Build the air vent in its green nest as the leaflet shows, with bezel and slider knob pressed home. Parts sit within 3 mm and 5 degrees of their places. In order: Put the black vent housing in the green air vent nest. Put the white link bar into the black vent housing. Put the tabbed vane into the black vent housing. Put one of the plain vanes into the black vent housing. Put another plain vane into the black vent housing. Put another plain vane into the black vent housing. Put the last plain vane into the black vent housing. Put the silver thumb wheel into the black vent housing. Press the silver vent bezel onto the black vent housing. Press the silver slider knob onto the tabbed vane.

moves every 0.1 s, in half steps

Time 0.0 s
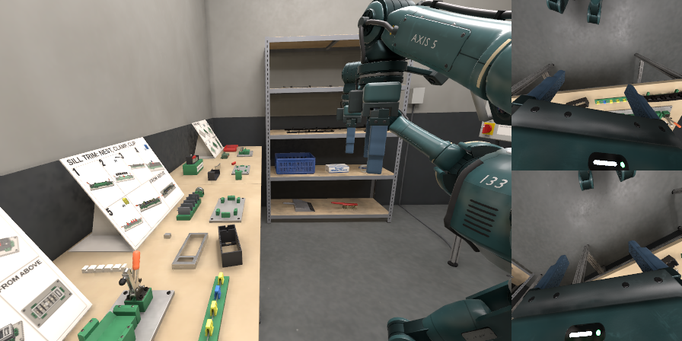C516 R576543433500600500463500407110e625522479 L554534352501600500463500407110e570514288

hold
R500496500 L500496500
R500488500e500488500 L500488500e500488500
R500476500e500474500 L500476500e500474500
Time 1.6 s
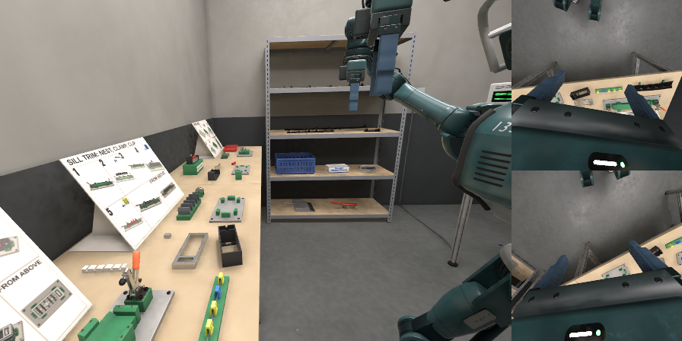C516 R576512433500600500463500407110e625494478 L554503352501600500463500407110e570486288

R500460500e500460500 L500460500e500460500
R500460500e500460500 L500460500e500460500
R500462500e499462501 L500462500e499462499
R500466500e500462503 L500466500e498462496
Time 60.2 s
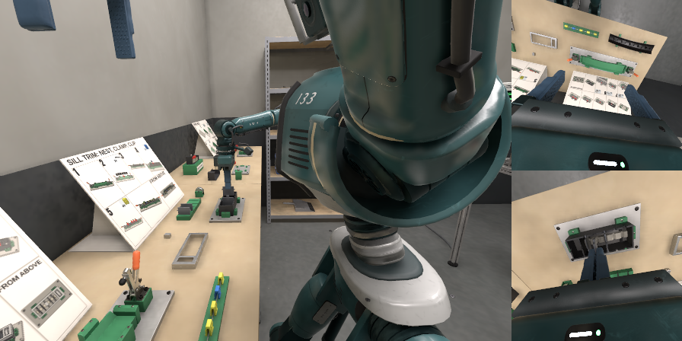C516 R476582461499600500497500400002e540518501 L464492316501600500497500400110e501472260

hold
hold
hold
R499500499
R500502497
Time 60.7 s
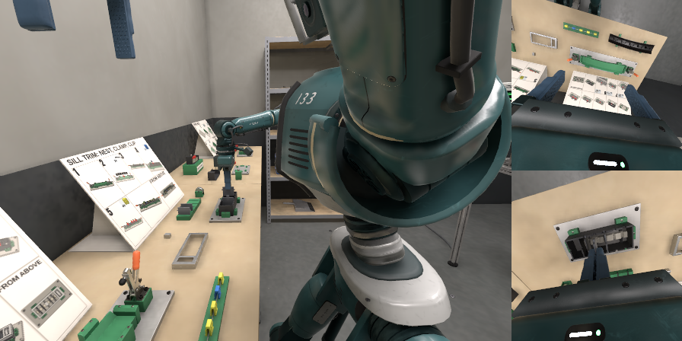C516 R476583460500600500497500400002e539518501 L464492316501600500497500400110e501472260

hold
R500502500
R500502500
R500504500
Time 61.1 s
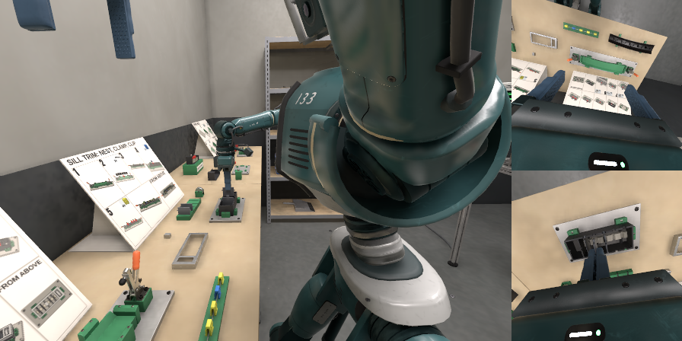C516 R476583460500600500497500400002e539518501 L464492316501600500497500400110e501472260

R500504500
hold
R500502500
R500504500
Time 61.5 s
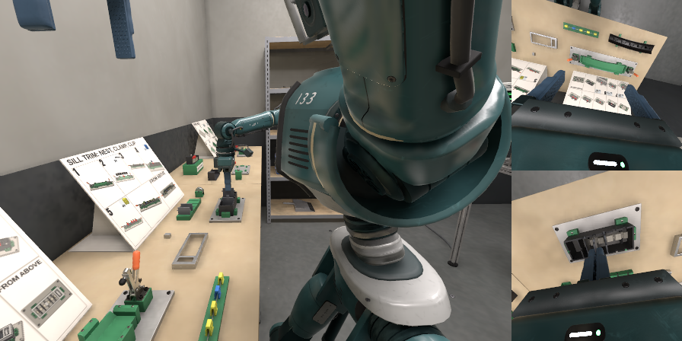C516 R476584460500600500497500400002e539518501 L464492316501600500497500400110e501472260

hold
R500504500
R500506500
R500508500
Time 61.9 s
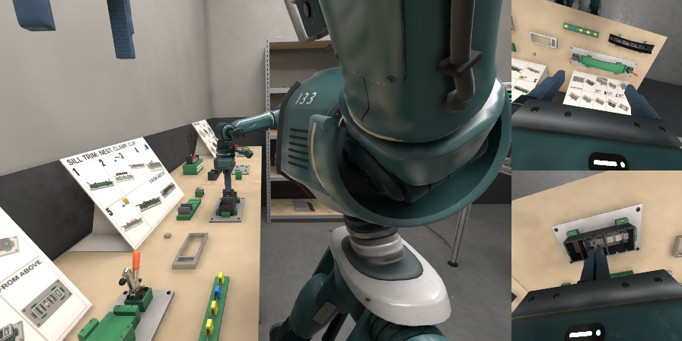C516 R476585460500600500497500400002e539518501 L464492316501600500497500400110e501472260

R500510500
R500510500
R500508500
R500508500
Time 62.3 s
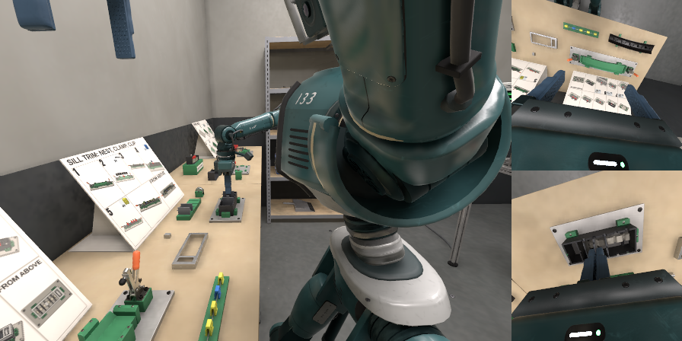C516 R476587460500600500497500400002e539518501 L464492316501600500497500400110e501472260

R500510500
R500510500
R500510500
R500508500
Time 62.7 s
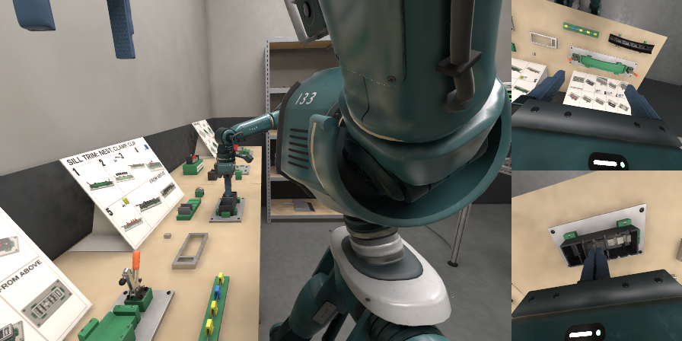C516 R476589460500600500497500400002e538518501 L464492316501600500497500400110e501472260

R499506501
R499504501
R500504500
R500504500
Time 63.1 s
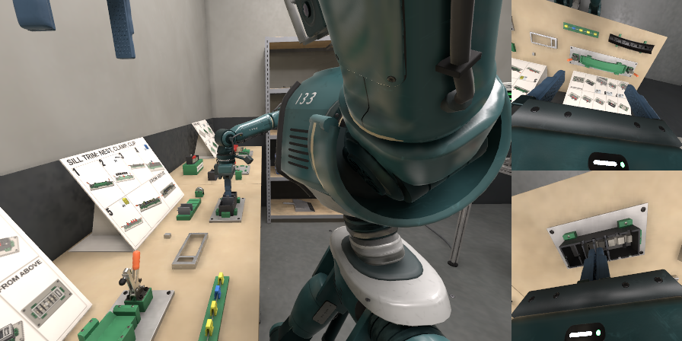C516 R476590460500600500497500400002e538518501 L464492316501600500497500400110e501472260

R500504500
R500504500
hold
R500504500
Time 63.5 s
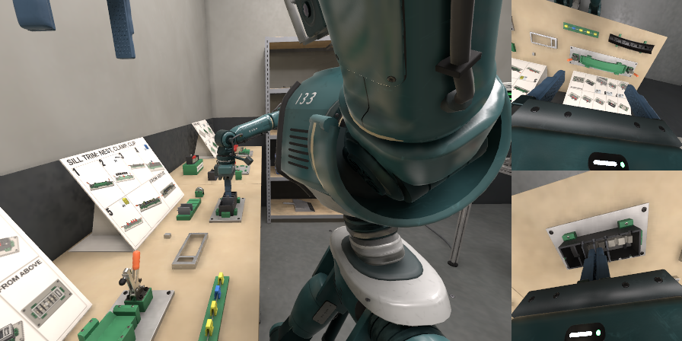C516 R476591460500600500497500400002e538518501 L464492316501600500497500400110e501472260

hold
R500502500
R500500500
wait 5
R500500500500500500511
hold
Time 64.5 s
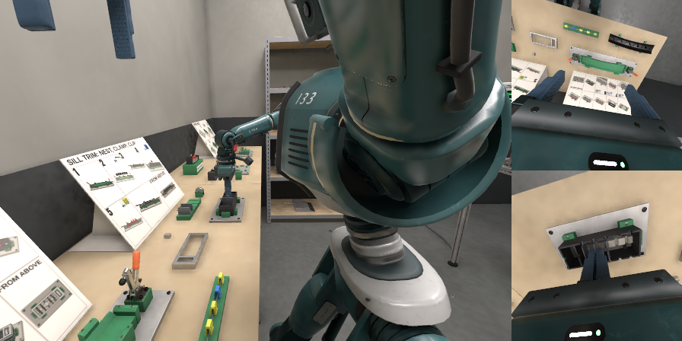C516 R476591460500600500497500400003e538518501 L464492316501600500497500400110e501472260

hold
hold
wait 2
R501494501
R501488501
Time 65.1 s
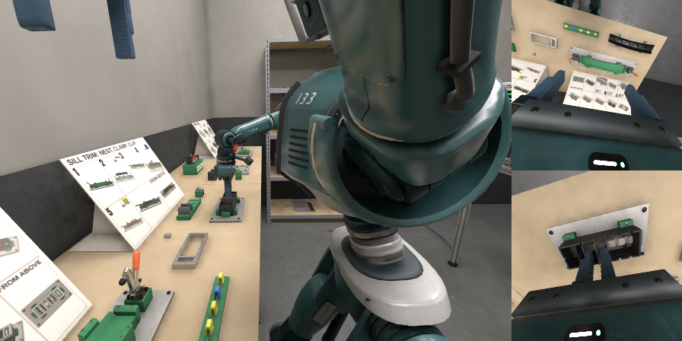C516 R476591461500600500497500400013e538518501 L464492316501600500497500400110e501472260

R500482500
R500480497
R500482500
R497484500500500500503
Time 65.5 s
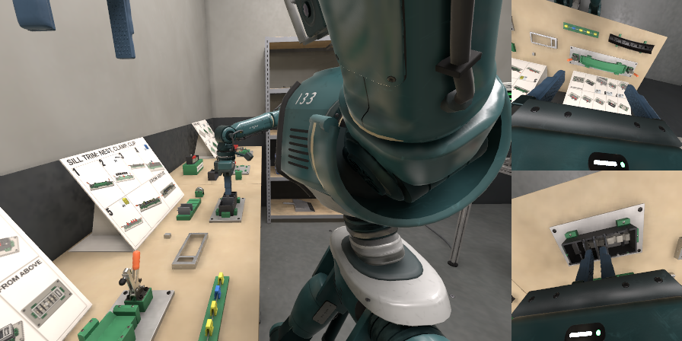C516 R476587460499600500497500400013e539518501 L464492316501600500497500400110e501472260

R484488496
R469490493
R450492490
R436494485
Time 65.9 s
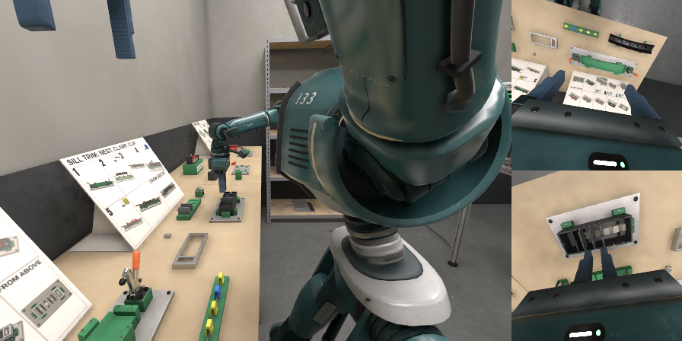C516 R470584459499600500497500400016e532517500 L464492316501600500497500400110e501472260

R430500482
R430506479
R431508481
R430508482e431494472
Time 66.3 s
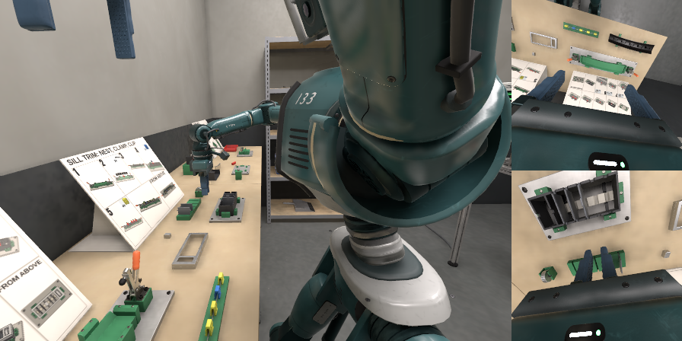C516 R452585454500600500497500400016e512516494 L464492316500600500497500400110e501472260

R430512485e435494471
R434516489e441500470
R452522494
R469524499
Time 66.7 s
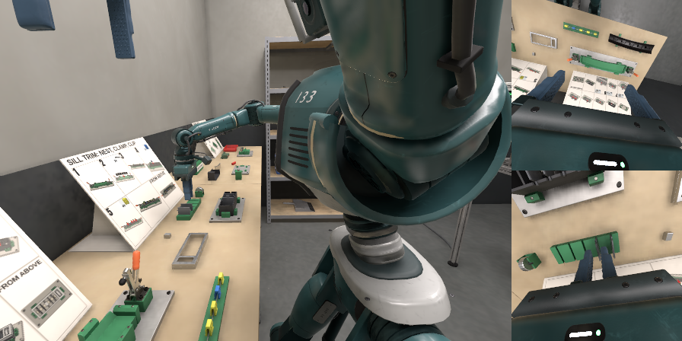C516 R440589452500600500497500400016e504516490 L464492316501600500497500400110e501471260

R486522501
R496520502
R499520501
R500518500
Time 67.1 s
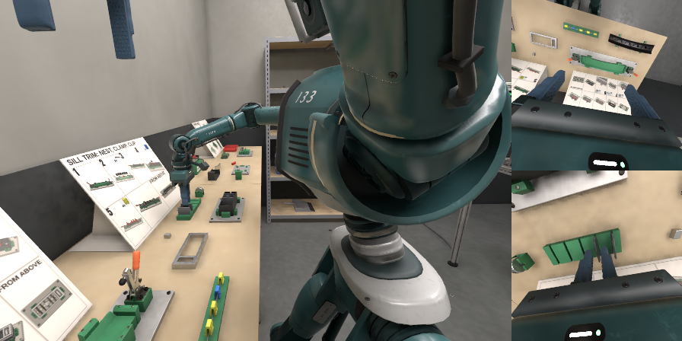C516 R438593452500600500497500400016e502518488 L464492316501600500497500400110e501471260

R501512499
hold
R500500500
hold
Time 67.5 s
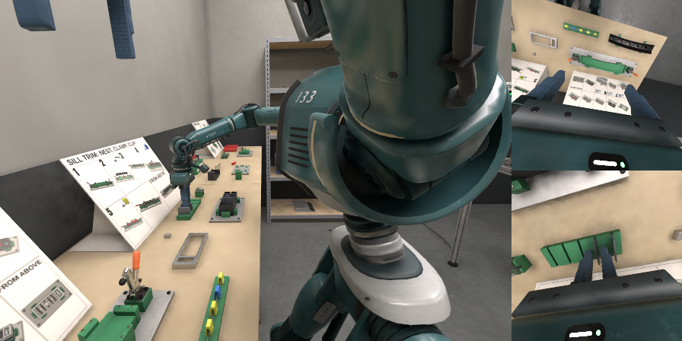C516 R438595452499600500497500400016e501518488 L464492316501600500497500400110e501471260

R500500500500502500496
hold
R500500500500500500497
hold
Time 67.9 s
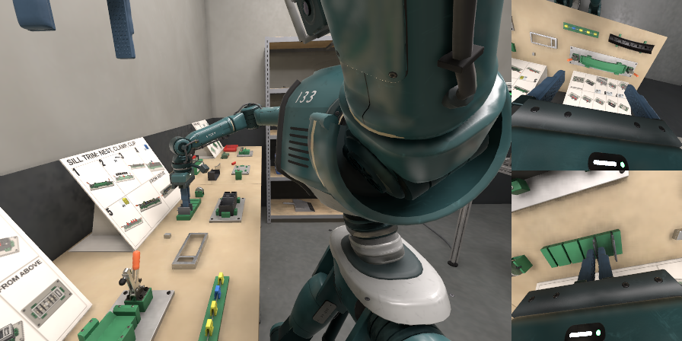C516 R438595452499600500497500400008e501518488 L464492316501600500497500400110e501471260

R500500500500500500497
hold
hold
hold
R500494500500500500497e501506501 Le500508506
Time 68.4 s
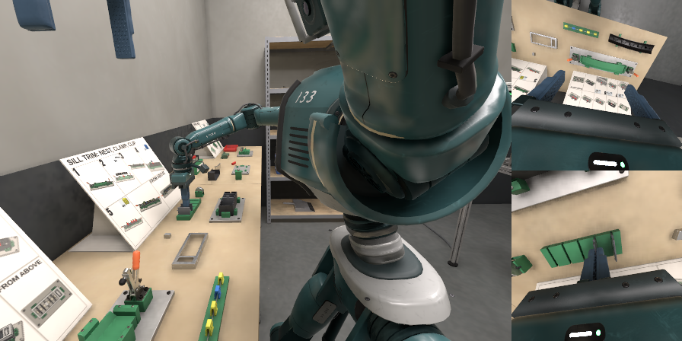C516 R438595452499600500496500400002e501518488 L464492316501600500497500400110e501471260

R500488500
R500482500
R499476501500500500506
R500480500
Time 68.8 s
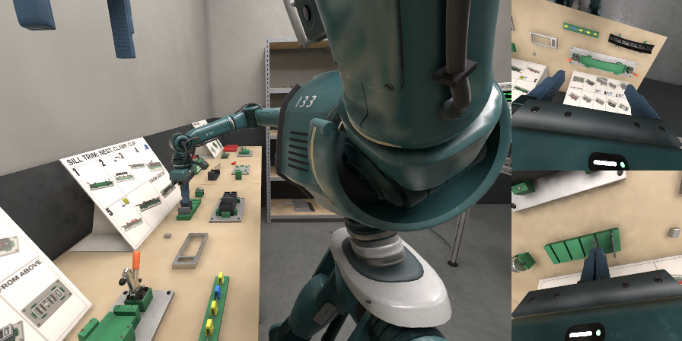C516 R438591452499600500496500400002e502518489 L464492316501600500497500400110e501472261

R501484499
R506482500
R514474499
R525466499
